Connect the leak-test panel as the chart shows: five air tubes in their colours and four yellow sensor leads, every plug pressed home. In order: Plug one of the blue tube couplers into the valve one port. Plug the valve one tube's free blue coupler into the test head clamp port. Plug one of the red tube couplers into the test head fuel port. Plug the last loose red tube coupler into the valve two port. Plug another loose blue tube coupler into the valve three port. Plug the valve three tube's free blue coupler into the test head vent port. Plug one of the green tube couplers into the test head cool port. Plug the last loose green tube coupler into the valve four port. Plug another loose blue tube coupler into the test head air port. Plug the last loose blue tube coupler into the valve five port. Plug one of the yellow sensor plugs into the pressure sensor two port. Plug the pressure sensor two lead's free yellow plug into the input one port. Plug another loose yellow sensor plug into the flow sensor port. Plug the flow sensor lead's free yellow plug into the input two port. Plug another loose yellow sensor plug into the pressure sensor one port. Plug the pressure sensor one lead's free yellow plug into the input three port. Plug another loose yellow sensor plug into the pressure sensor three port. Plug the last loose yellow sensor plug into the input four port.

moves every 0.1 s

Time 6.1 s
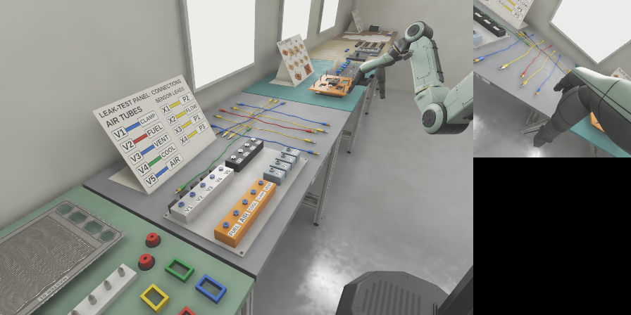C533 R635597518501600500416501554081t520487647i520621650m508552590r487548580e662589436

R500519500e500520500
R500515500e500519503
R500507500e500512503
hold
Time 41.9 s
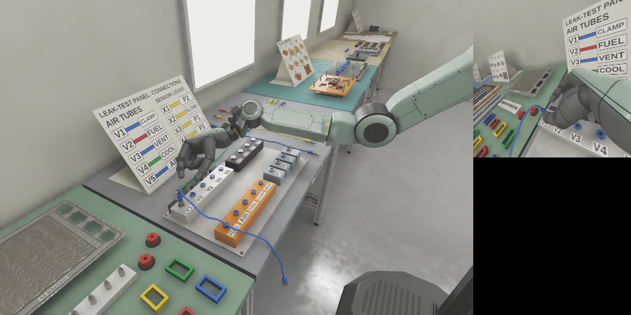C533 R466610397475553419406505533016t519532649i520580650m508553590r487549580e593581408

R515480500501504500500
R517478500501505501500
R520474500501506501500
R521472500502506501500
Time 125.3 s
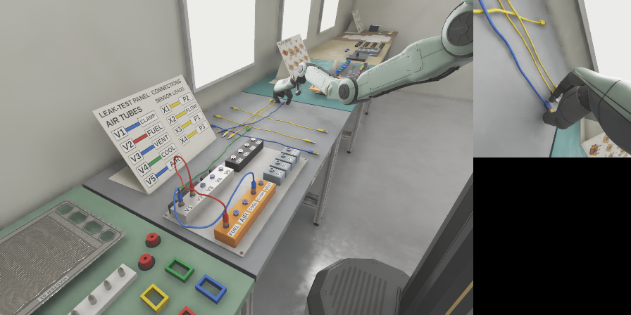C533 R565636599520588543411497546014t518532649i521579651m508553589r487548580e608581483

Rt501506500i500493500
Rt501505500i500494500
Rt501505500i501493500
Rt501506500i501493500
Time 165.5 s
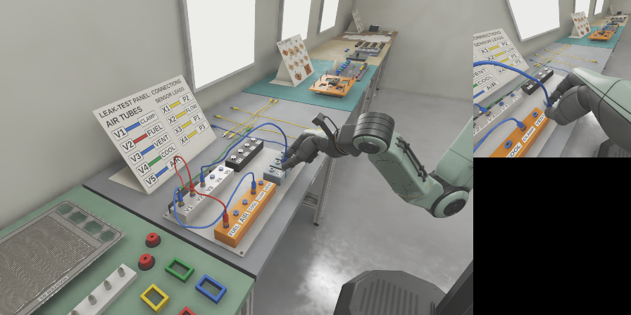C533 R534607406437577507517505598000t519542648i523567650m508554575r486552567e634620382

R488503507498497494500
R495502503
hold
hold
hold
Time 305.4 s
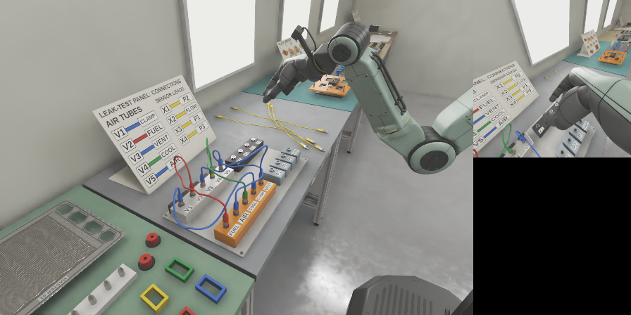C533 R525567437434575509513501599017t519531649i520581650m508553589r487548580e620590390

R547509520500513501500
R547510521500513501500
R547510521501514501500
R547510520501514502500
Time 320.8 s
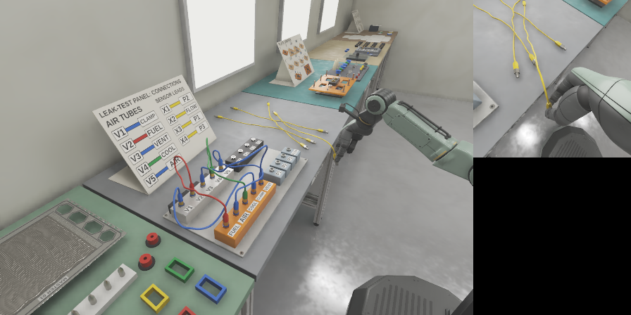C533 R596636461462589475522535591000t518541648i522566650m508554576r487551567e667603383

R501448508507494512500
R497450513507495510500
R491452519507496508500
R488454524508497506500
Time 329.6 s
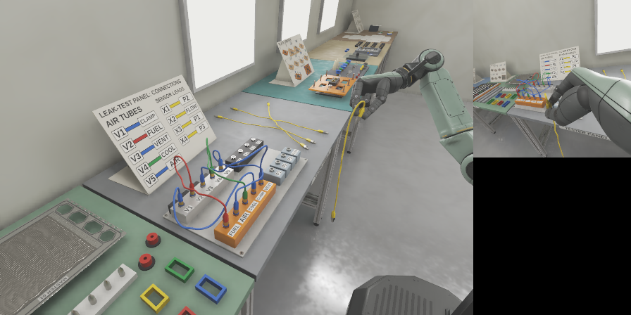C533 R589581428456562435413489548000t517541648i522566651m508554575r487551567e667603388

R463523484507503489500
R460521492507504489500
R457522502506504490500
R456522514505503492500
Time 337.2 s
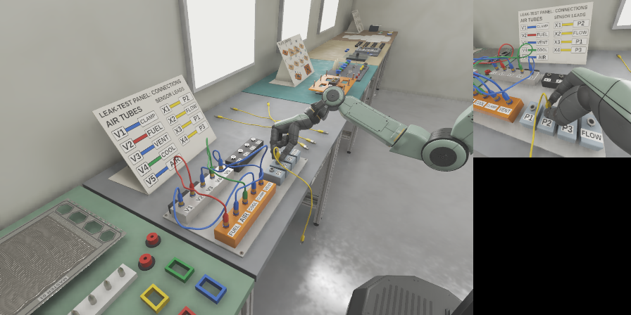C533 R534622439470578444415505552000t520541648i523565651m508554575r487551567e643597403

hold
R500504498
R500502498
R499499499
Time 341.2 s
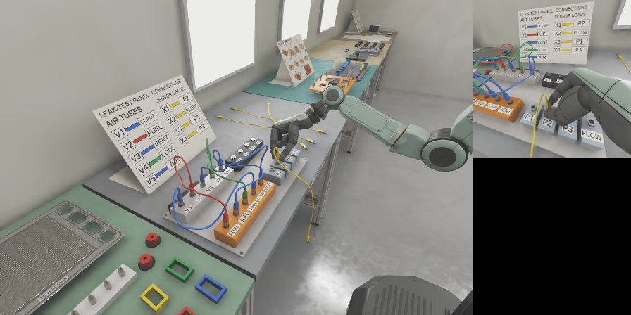C533 R534622438471578444415506552000t518541648i523566651m508554575r487551567e643597403

Rt504518494i502483493
Rt500503499i500497499
Rt500499500i500501500
hold
Rt501500500
Rt501499500i500500499
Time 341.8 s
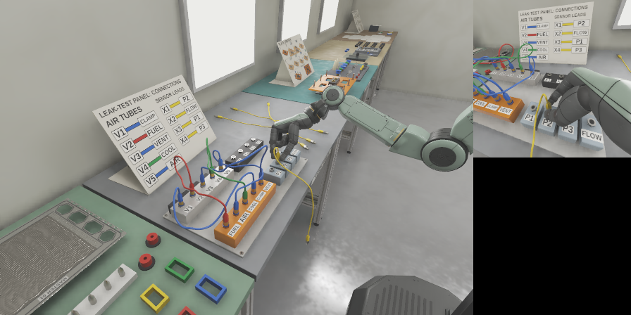C533 R534621438471578444415506552004t518539648i523568651m508554575r487551567e643597403

Rt501496500i500504500
Rt501493500i498511499m500499506r500498505
Rt501493500i498511499m500499507r500497507
Rt501497500i498507499r500498509
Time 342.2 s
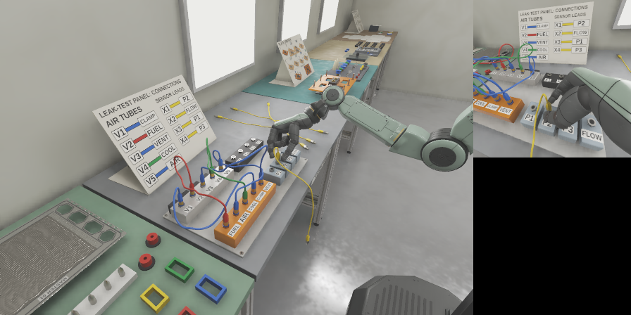C533 R534621438471578444415506552014t519532649i521577650m508553580r487549571e643597403

Rt501501500i499501500m500497506r500499507
Rt500503500m500498505r500500505
Rm500499505r500500503
hold
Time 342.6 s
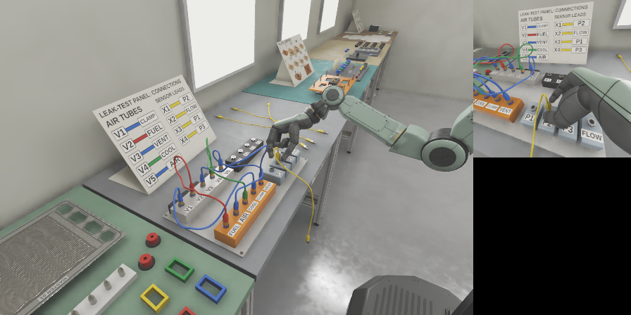C533 R534621438471578444415506552012t519534649i521578650m508551587r487548579e643597403

Rm499501502
Rm499501502
R501497502
R503488507
R506478511500499500500
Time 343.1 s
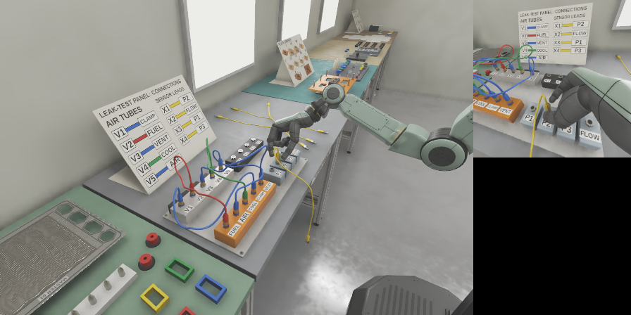C533 R535619440471578444415505552012t519534649i521578650m508552589r487548579e643597404

R509470513500497500500
R511463510500495501500t500497500i499503500
R513456502500490502500
R516452493500486503500
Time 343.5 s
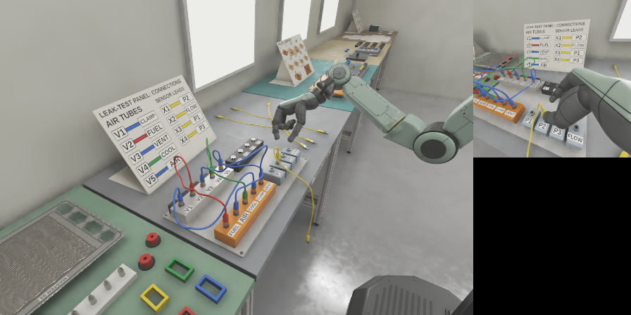C533 R540603443474578442411503545015t519532649i520580650m508552590r487548579e640594410

R522456487499485503500
R529469480498487502500i500501500
R537489474497492501500
R542505469496496501500
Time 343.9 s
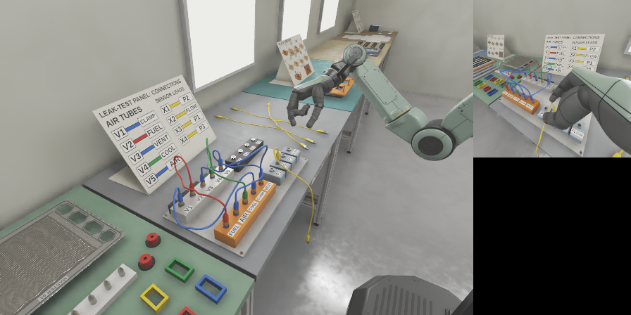C533 R553590434481576438404500530016t519531649i520581650m508552590r487548579e643595410

R544513468496498501500
R543518469496499500500
R542522472496500500500
R539529477496501501500
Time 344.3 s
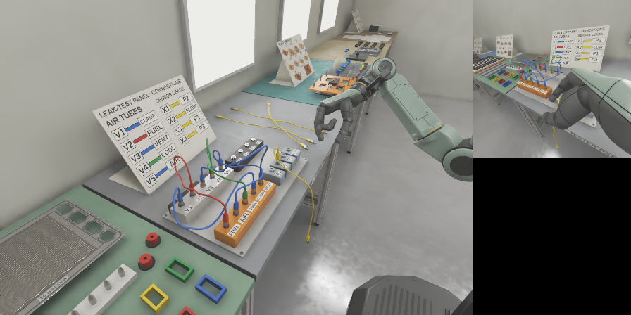C533 R571597421480573434404500529016t519531649i520581650m508552590r487548579e659602394

R533538484495502501500
R526546493495504500500
R517551503496505501500
R510554510496506501500
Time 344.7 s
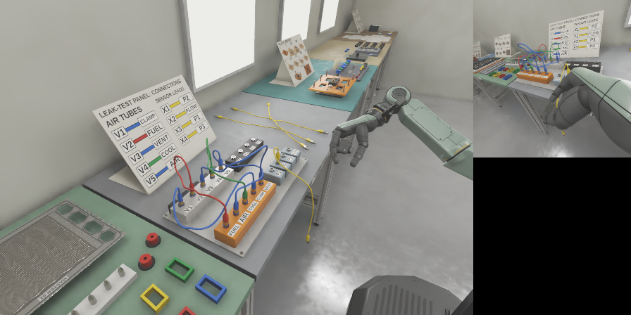C533 R583616417474568431406500535016t519531649i520581650m508552590r487548579e671603378

R507555512496506501500
R507554512497507501500
R507553512497507501500
R506553510498507501500
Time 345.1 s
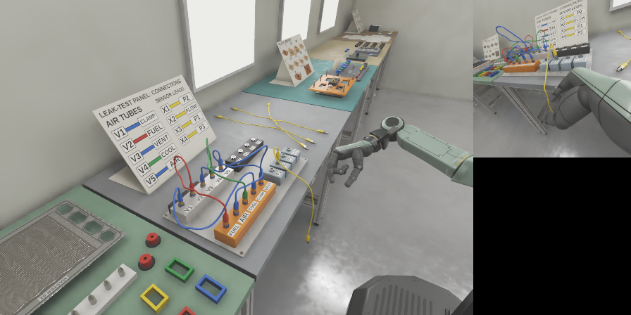C533 R586640422466562430410500544016t519531649i520581650m508552590r487548579e672603375

R503554509499508500500
R500554507500509499500
R495553503502509498500
R491553499504510497500
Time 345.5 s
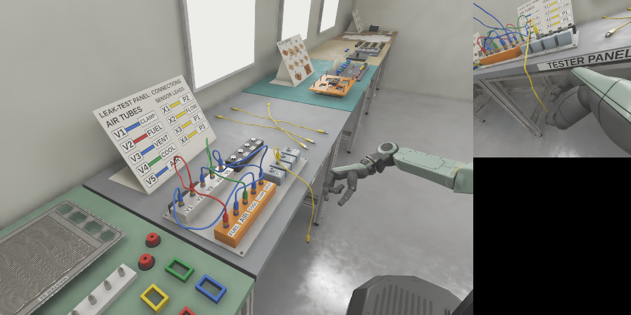C533 R585664425457561433416501555016t519531649i520581650m508552590r487548579e672603377

R486551496506512495500
R484548494506512494500
R484545494506511494500
R486538496505510495500
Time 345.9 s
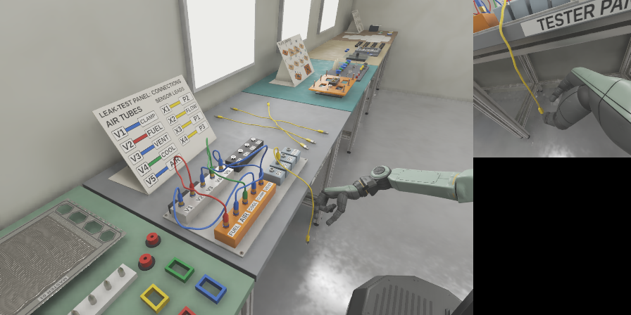C533 R578687424453569445426503568016t519531649i520581650m508552590r487549579e671603378

R490526497504507496500
R494514499503504498500
R497505500502502499500
hold
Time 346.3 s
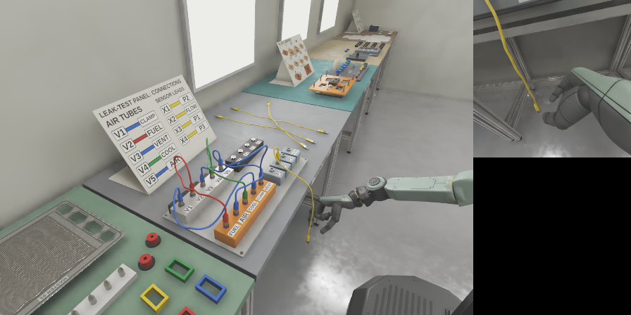C533 R576695423452572451431504573016t519531649i520581650m508552590r487549579e670603380

hold
hold
hold
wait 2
R491507495500501496500
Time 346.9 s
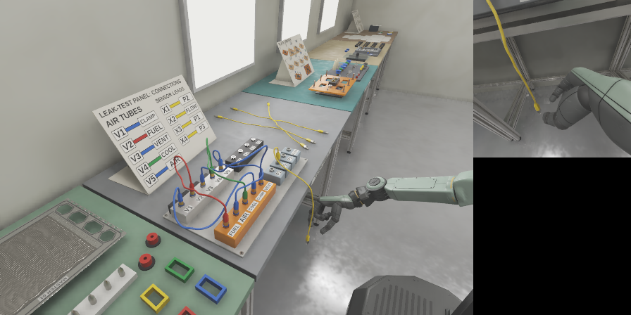C533 R575695423452573451431503573016t519531649i520581650m508552590r487549579e670603379

R483514491500502493500
R482513489
R485510488501501499500
R489508488
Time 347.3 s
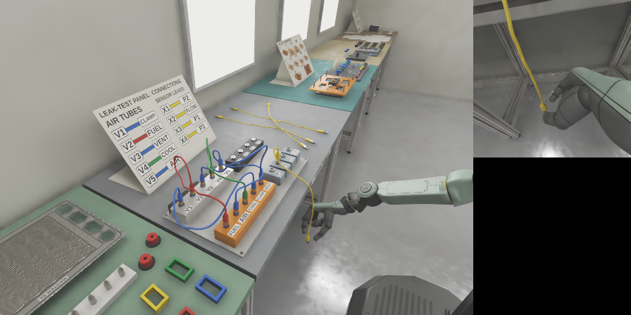C533 R568700419455576452433508574016t519531649i520581650m508552590r487549579e667603383

R492507491
R496504496
R499501499
hold
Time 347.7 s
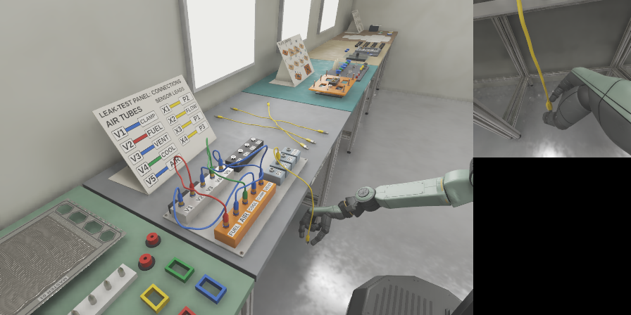C533 R566702417455576453434507574016t519531649i520581650m508552590r487549579e665603384

Rt500502500i500498500
Rt500505500i500495500
hold
Rt500504500i500495500
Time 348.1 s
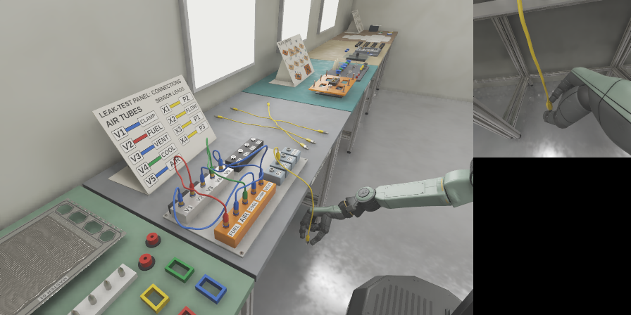C533 R566702417455576453434507574011t519535649i521577650m508552590r487549579e665603384

Rt500504500i500495500
Rt500504500i501495500
Rt500504500i501494500
Rt500504500i501494500
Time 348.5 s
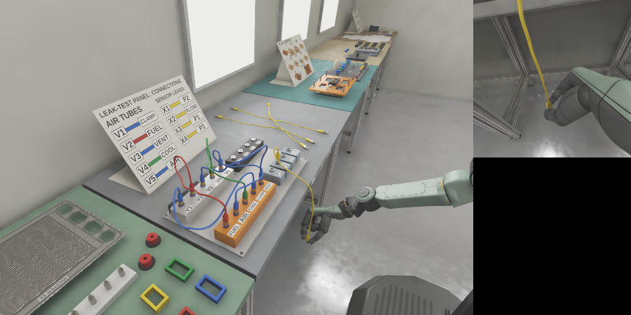C533 R566702417455576453434507574004t519539649i521572650m508552590r487549579e665603384

Rt500504500i500495500
Rt501504499i501495498
Rt502515495i503485494m500500497r500500497
Rt503524490i505476489m501500496r500500496
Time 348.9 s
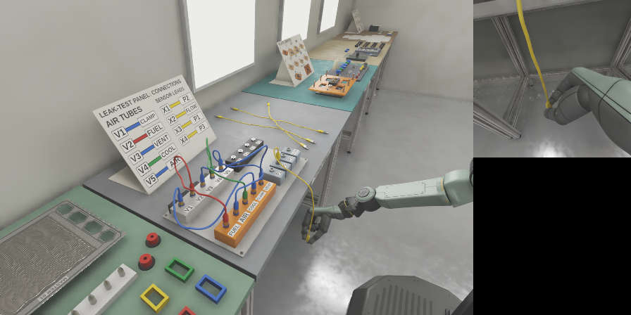C533 R566702417455576453434507574000t520541649i522568650m508552589r487549579e665603384

Rt503527489i504474488
Ri500474488m500500496r500500497
Rt507523492i494475488m500500496r500500497
Rt511522492m500500496r500500497
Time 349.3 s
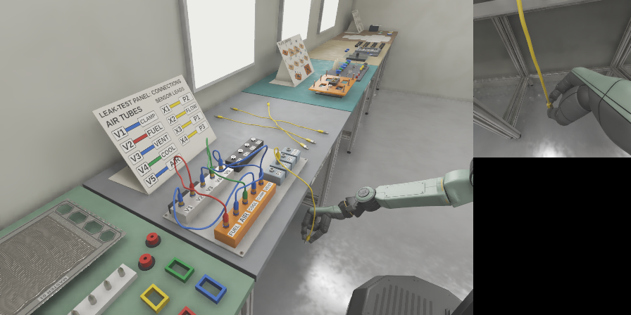C533 R566702417455576453434507574000t514545647i525568650m508552584r487549575e665603384

Rt512523491m500500496r500501497
Rm500500496r500501497
hold
Rt508525490i503474488m500501497r500501497
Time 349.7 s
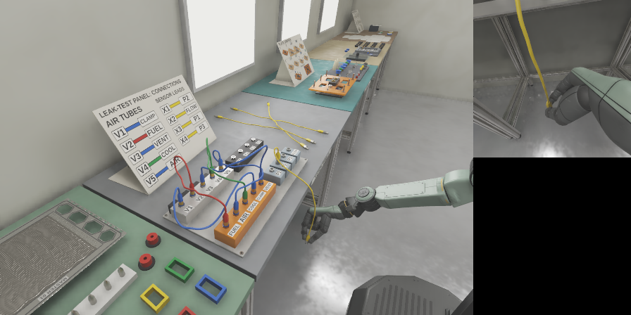C533 R566702417455576453434507574000t518543648i524568650m508552579r487550570e665603384

hold
hold
R504488497499494499500t508526490i504474489m500501499r500502499
R509475494498488498500
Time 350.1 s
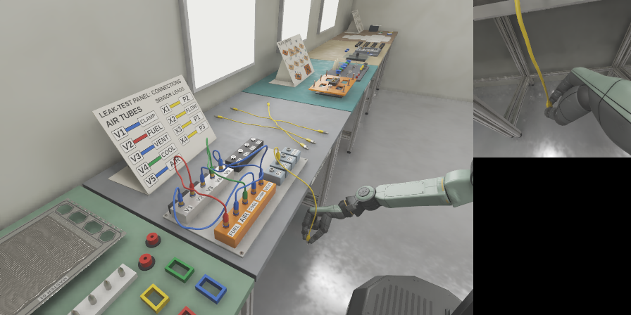C533 R567700416458576450431508572000t519543648i522568650m508554577r487551568e667603383

R513466493497485497500
R515462491497483497500
R515460491497482496500
R516460491496482496500
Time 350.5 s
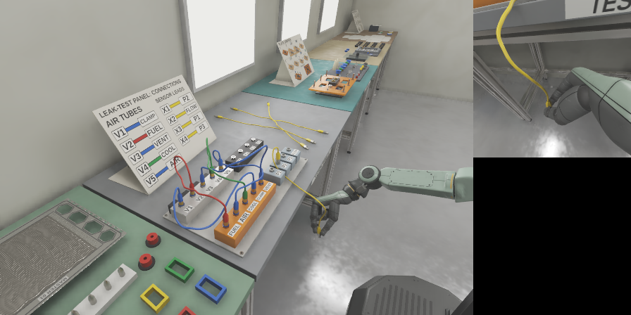C533 R574684411475576440416514553000t521543648i522568650m508554576r487552568e672603378

R515459491496481496500
R514459490497481496500
R514459490497481495500
R513459490497481495500
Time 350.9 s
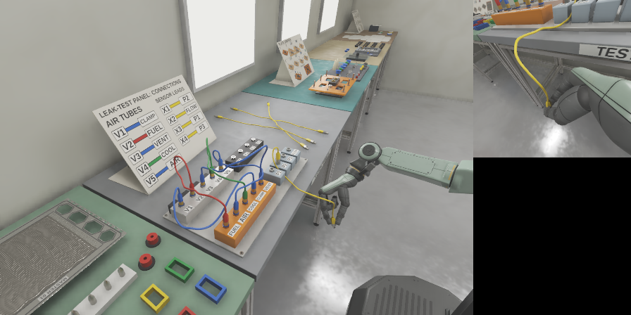C533 R581666407497574433406521528000t521543648i522568650m508554576r487552568e671603379

R508454493498484497500t504526490
R501449496498487498500
R492447501499492500500
R484448507500498503500
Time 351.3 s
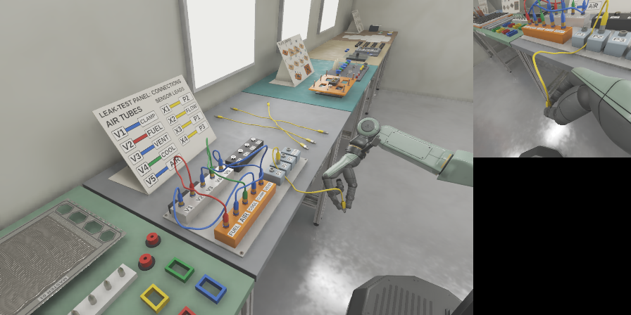C533 R583645405511574433403524510000t521543648i522568650m508554576r487552568e667603383

R480450510500501504500
R479451511500502504500
R478452510500503504500
R478452510500504504500
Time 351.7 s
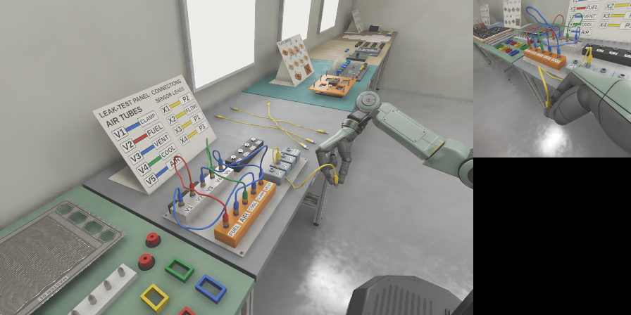C533 R573623410504575434403517514000t521543648i522568650m508554576r487552568e661602389

R478452511500504505500
R478453511500504505500
R478453511501504504500
R478453511501503504500t503526490i505474488
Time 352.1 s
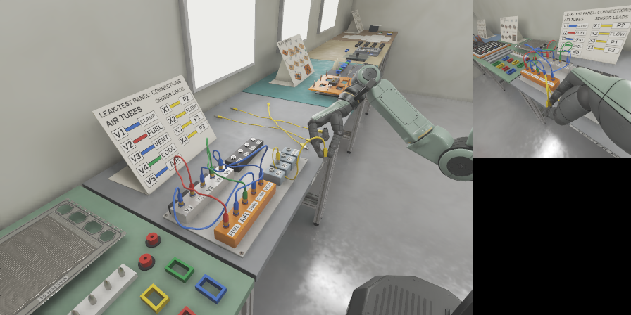C533 R563602415495576436403511521000t521543648i522568650m508554576r487552568e651600398

R478453511501503505500
R477453511501504505500
R472458512500504504500
R466464515500503504500
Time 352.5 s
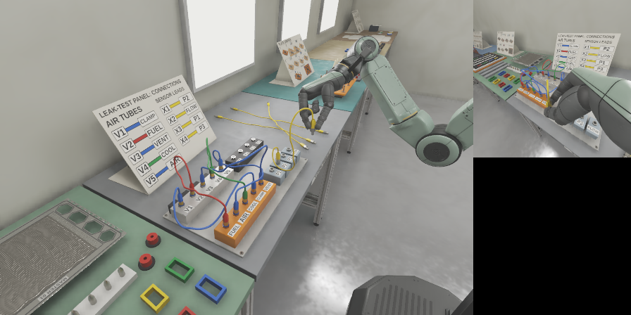C533 R554583420487577437403505525000t521542648i522568650m508554576r487552568e639595408

R459474516500502503500
R454484517501502502500
R452495518
R452504519
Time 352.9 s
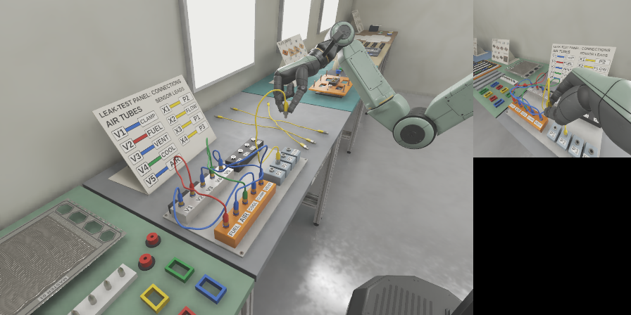C533 R532573428484577438404502527000t521542648i522568650m508554576r487552568e625585417

R454513522500503500500
R458521524500505499500
R466530527500507498500
R474537529500509497500
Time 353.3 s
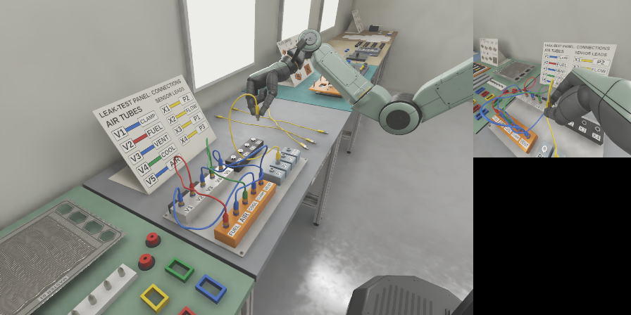C533 R516580438483576438405504531000t521542648i522568650m508554576r487552568e616577422

R481541529499511497500
R484543529499511497500
R486543527499510496500
R487538524500510497500
